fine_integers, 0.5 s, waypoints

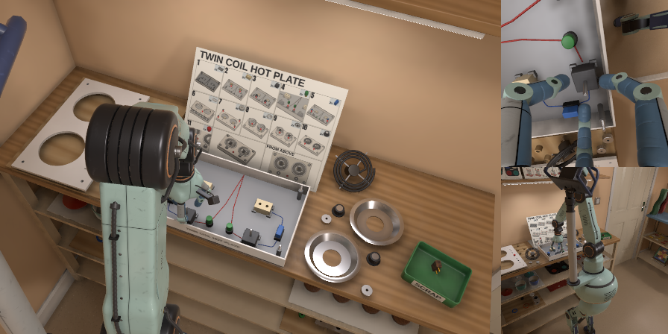R 328 96 72, 1 0 -100, -73 68 -1, 43, tips 0 -29 147, 25 15 146, -26 15 146. Base. Camera -177 -218 1030, 57 17 -80, 35 -94 5
32751,9550,7216,-12423,28706,-41,4290,0,-2933,14654,2532,1451,14647,-2579,1502,14650,0,0,0

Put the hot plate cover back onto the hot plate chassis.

32657,9569,10883,-12409,28676,-54,4329,0,-2993,14635,2546,1456,14642,-2605,1534,14656,0,4,0
